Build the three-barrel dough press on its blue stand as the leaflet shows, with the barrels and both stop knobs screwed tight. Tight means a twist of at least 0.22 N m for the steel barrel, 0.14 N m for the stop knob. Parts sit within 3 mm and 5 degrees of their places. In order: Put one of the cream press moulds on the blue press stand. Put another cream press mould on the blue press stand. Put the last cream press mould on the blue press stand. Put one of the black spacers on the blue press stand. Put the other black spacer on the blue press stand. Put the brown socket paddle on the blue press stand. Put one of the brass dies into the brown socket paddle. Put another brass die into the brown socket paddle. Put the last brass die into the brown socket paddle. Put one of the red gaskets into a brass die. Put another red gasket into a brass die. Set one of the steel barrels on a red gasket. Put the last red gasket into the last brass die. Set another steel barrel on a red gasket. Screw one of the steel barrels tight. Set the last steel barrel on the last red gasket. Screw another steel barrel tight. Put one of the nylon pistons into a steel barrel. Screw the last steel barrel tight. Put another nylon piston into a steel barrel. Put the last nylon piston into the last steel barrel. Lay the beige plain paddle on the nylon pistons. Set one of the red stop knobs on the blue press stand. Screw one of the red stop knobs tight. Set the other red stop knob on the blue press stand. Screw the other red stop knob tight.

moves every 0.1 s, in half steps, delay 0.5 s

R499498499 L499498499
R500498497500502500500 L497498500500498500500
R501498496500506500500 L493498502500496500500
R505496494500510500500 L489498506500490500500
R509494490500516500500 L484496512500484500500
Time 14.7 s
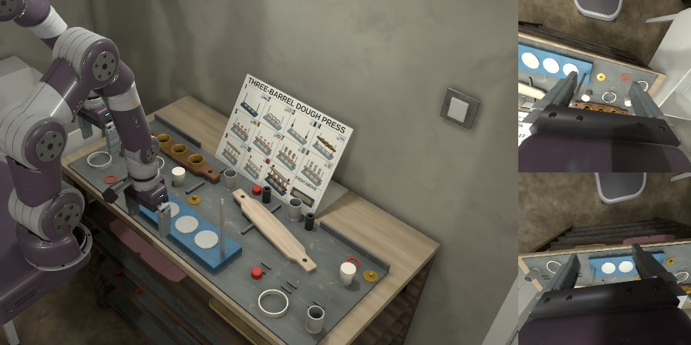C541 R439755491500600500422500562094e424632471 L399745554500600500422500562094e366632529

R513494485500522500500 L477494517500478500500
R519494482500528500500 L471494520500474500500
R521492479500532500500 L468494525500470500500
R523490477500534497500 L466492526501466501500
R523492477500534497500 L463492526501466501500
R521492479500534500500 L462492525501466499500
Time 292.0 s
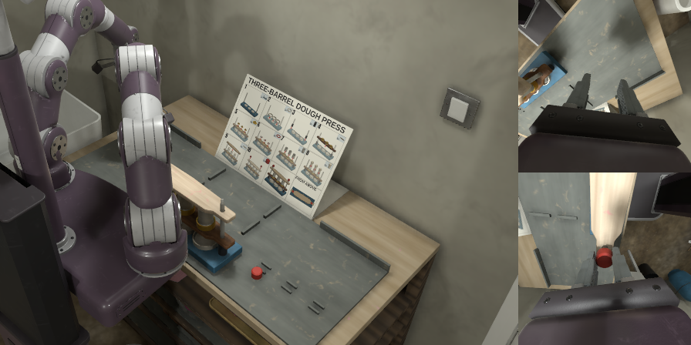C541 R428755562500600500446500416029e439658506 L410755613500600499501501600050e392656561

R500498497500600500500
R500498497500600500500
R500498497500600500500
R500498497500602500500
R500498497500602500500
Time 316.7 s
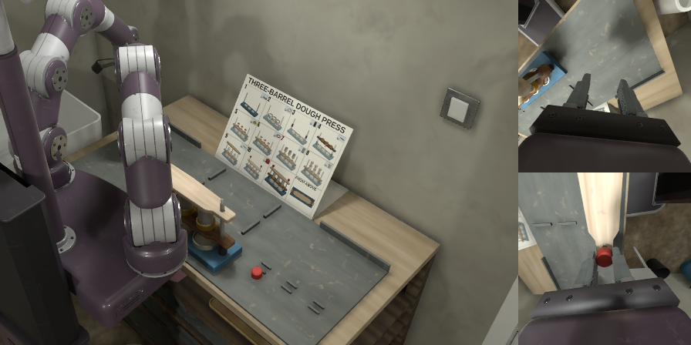C541 R428756563500600500434500425029e439659507 L410755613500600499501501600050e392656561

R500500497503598500500
R500500497500598500500
R498500496499598502500
R500498497500598500500
R500498497500596500500
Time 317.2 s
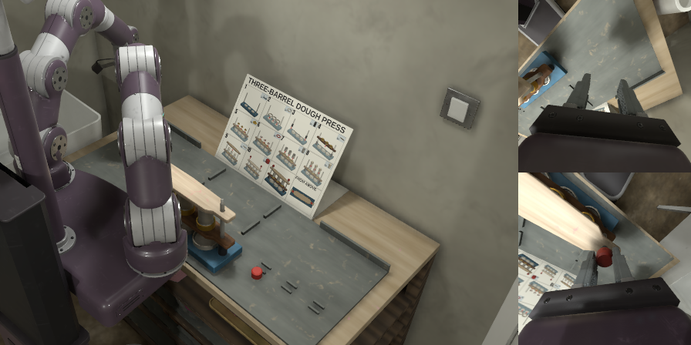C541 R428756562500600499400500506030e439659507 L410755613500600499501501600050e392656561

R500498497500596500500
R500498497500588500500
R500498497500574500500
R500498497501554498500
R500498497501534498500
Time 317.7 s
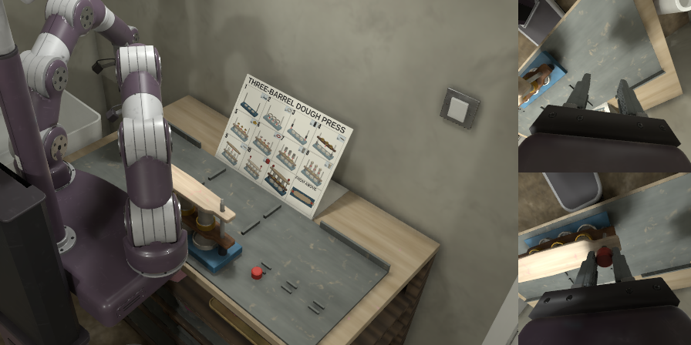C541 R428756562500600500450500587030e439659507 L410756613500600499501501600050e392656561

R500498497500516500500
hold
hold
R501498496500502500517
hold
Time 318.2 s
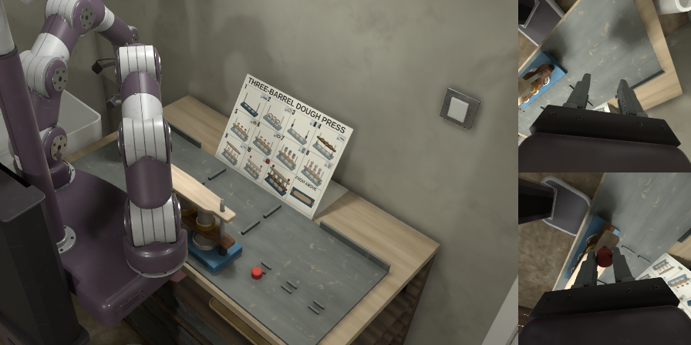C541 R428756562500600500505500600030e439659507 L410755613500600499501501600050e392656561

hold
hold
hold
hold
R500492497
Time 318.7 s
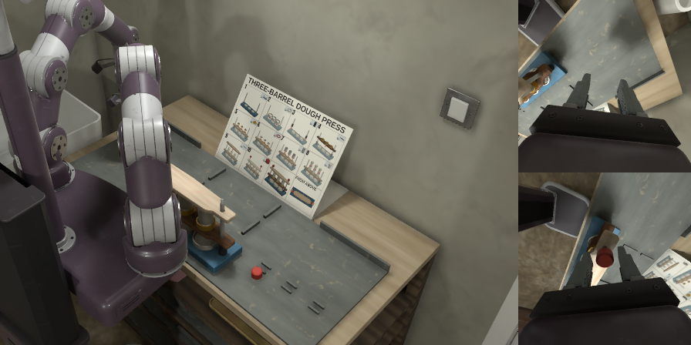C541 R428756562500600500510500599046e439659507 L410755613500600499501501600050e392656561

R500482497
R503468497
R505460494500498500500
R518462486500494500500
R535468478500492500500
R557480465500486500500
R575494454500480500500
R585502449500478500500
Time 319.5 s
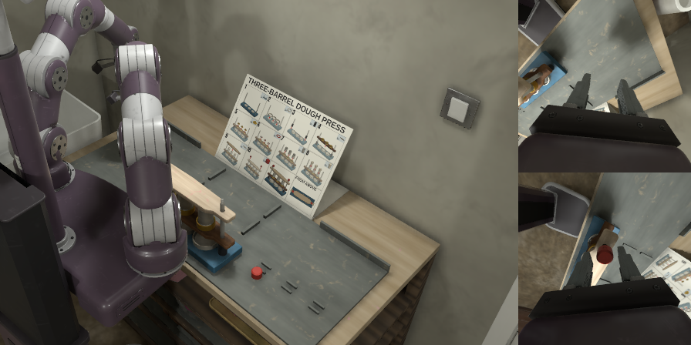C541 R429751562500600500510500600046e440656504 L410756613500600499501501600050e392656561

R587504446500478500500
R586504445498478499500
R584504446498478499500
R584504446498476499500
R587504446500476497500
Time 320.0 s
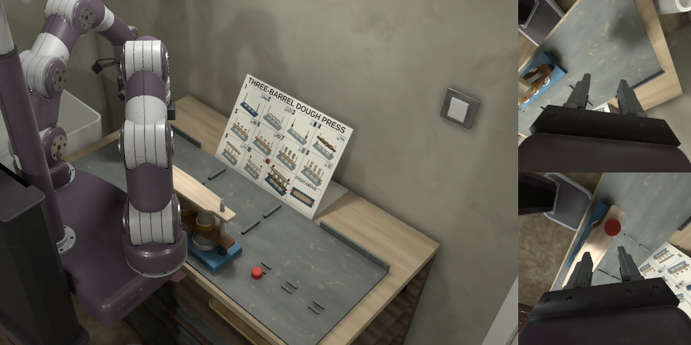C541 R443746554499600500497500600046e447649495 L410755613500600499501501600050e392656561

R587502446500478497500
R584504446498478499500
R581510441498474499500
R577516437500472497503
R574518434498472496500
